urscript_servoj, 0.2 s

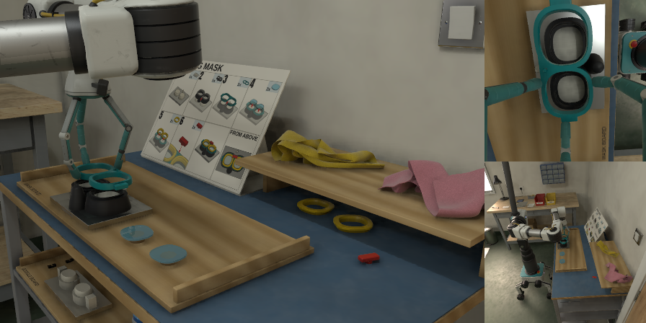R joints 102 28 -86 126 97 -93 -48, 460 10 86, 0 0 -100, -83 55 0, 78, tips 0 -43 199, 42 25 199, -39 23 200. Torso joints 260. Base. Camera 89 -921 380, 60 75 -28, 78 -63 1
servoj([1.7742, 0.4835, -1.5061, 2.1939, 1.6908, -1.6157, -0.8402])
rq_move(141)
set_thumb([0.000, -0.043, 0.199])
set_index([0.042, 0.025, 0.199])
set_middle([-0.039, 0.023, 0.200])
set_torso([0.260])
set_base([0.000, 0.000, 0.0000])

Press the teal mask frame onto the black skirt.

servoj([1.7564, 0.4784, -1.5188, 2.2075, 1.6698, -1.6043, -0.8234])
rq_move(163)
set_thumb([0.000, -0.033, 0.198])
set_index([0.027, 0.016, 0.197])
set_middle([-0.025, 0.014, 0.198])
